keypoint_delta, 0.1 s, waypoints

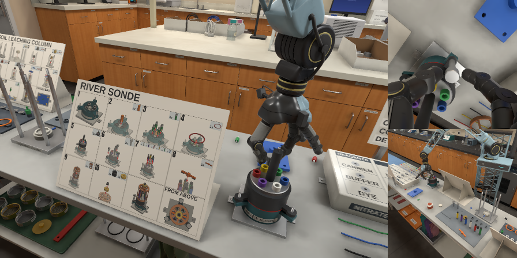R 224 349 473, 0 100 0, 95 0 33, 30, tips 0 -28 176, 30 125 157, 0 26 178, -30 124 157. Base. Camera 480, 3 51 86, 100 -6 0

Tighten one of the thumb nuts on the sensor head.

R500501500513499504486499494t500508500i500499501m500491500r500500500 B500500500
